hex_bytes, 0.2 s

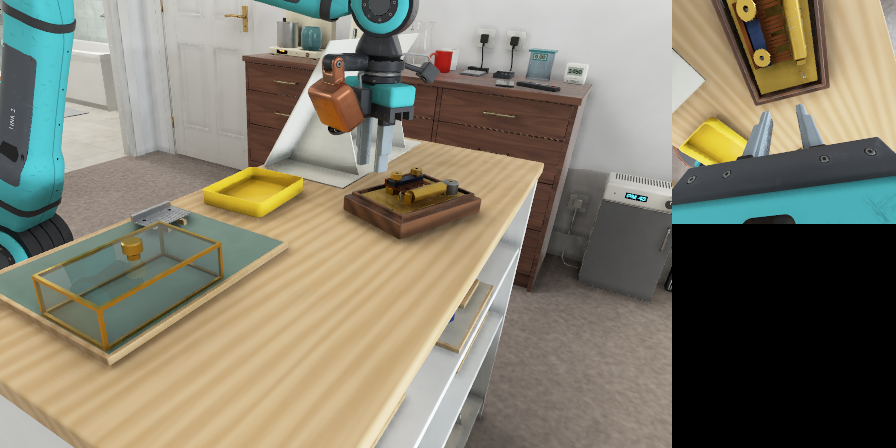R 67 228 726, 0 100 0, 59 0 -81, 32. Camera 334, 2 42 91, 100 -5 0

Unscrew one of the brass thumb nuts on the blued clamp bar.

9A278C81C7F87FFA34B55
